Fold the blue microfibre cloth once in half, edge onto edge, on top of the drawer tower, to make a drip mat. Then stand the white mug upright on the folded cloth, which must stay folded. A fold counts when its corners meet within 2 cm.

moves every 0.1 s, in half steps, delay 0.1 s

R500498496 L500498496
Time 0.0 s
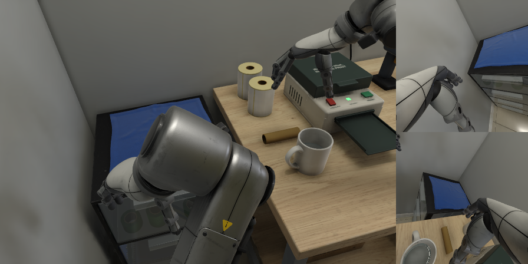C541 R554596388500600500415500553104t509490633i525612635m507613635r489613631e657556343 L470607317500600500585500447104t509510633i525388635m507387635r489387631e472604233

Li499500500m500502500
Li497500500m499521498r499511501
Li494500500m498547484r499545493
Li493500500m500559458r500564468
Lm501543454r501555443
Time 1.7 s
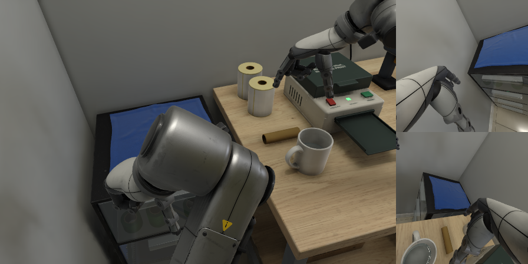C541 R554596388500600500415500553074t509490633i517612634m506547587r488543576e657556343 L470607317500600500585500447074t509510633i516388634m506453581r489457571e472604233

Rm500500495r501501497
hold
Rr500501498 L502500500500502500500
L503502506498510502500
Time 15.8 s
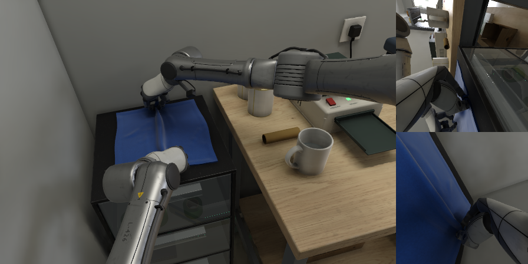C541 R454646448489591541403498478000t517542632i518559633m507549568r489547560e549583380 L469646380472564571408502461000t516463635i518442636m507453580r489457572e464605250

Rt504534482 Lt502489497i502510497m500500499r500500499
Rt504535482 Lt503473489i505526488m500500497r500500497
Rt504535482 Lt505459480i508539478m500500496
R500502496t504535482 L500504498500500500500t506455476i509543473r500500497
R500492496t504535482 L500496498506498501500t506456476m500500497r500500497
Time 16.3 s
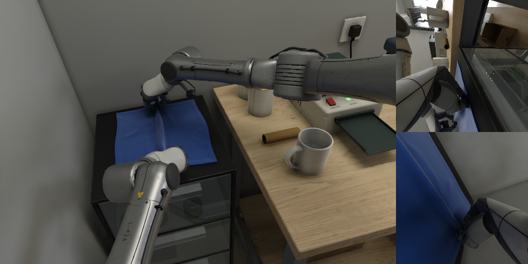C541 R454646448489591541403498478000t517542632i518559633m507549568r489547560e549583380 L469646380472564571408502461000t516461635i518444636m507453577r489457569e464605249

R502480498t504535482 L500484496514498501500t506456476m500500497r500500497
R502462498t504535481i507467481 L503468494522498504500t506457476m500500497r500500497
R502448496t504535481 L505454494530496505500t506457476m500500497r500499497
R501442492t504535481 L505448492534496505500t506457477m500500497r500499497
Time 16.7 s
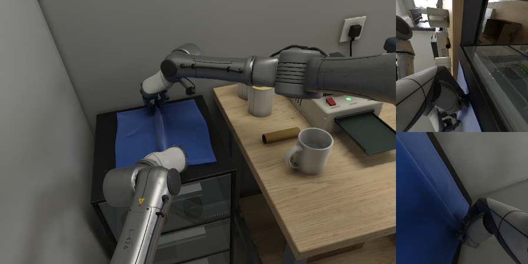C541 R454643448489591540403498478000t517542632i518559633m507549568r489547560e551582381 L469643380470557576408504461000t517461635i518444636m507453574r489457566e464608246

R503442494t504535482 L503448492533496507500t506457477m500500497r500499497
R500448496t504535482 L501454494531496507500t506457477m500500497r500499497
R500458498t504535481 L500464496526496504500t506457477m500499497
R500476498t504536481 L500478498516496504500t506457477r500499498
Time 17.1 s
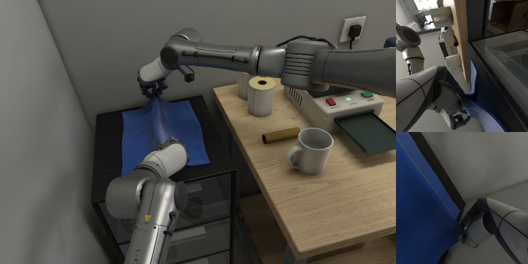C541 R454631448489591541403498478000t517542633i518559634m507549568r489547560e554579383 L469632380465538586409509459000t517461635i518444636m507453570r489455562e467614240

R500490496t504536481i507466480 Lt506457477m500499498r500498499
Rt504536481 L502496496502500500500t506457477m500499499
Rt504536481 Lt506457477
Rt504536481 Lt506457477
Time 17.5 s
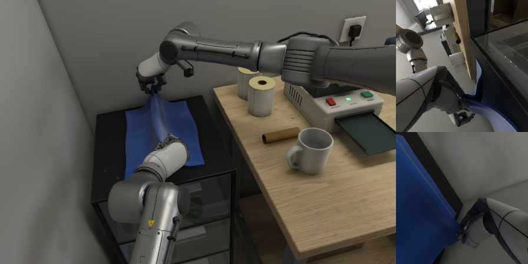C541 R453629448489591541403498478000t517542633i518559634m507549568r489547560e554577384 L469629380464532588410511459000t517461635i518444636m507452568r489453560e468615239

Rt504536481 Lt506457477
R510488497t504536481 L510488499502500500500t506457477
R528466503t504536481 L528468503504502496500t506457477
R548444507t504536481 L548446507509504495500t506457477
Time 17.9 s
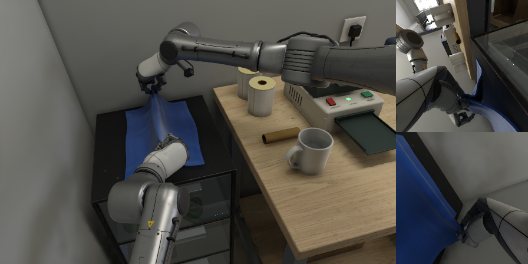C541 R454628448489591541403498478000t517542633i518560634m507549568r489547560e555577384 L469629380464531588410511459000t517461635i518444636m507451568r489453560e468615239

R561428510t504536481 L559430510511506493500t506457477e500488518
R569422511t504536481 L565424510511506493500t506457477e488478523
R569418513t504536481 L567420511511508493500t506457477e483474527
R573428513t504536481 L571428511511510491500t506457477e485472531
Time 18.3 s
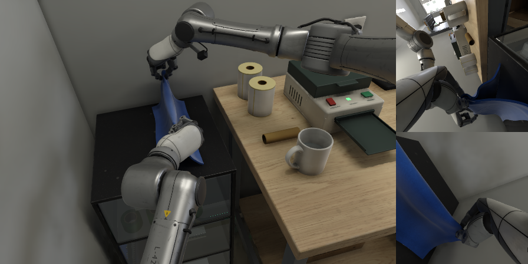C541 R465615450488590541403498478000t517542633i518560634m507549568r489547560e567572388 L480616383468527591409518463000t517461635i518444636m507451568r489453560e470614242

R583448516t504536481 L581450514507514487500t506457477e480464536
R595472517t504536481 L593472517504518484500t506457477e482460540
R603488520t504536481 L597490519500522484500t506457477e488458545
R601502520t504536481i507465480 L593504517500524484500t506457477e490456545
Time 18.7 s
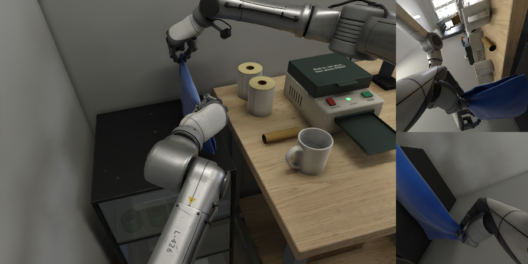C541 R482604454488590541403498478000t517542633i518560634m507549568r489547560e583565390 L498605387479526594408527472000t517460635i518443636m507451568r489453560e467609248

R589520517t504536481 L581520514499522486500t506457477
R565536510t504536481 L559536510499516488500t506457477
R536546503t505537480 L532546503t506457477
R512542499t505537480 L510542497500504498500t506457477
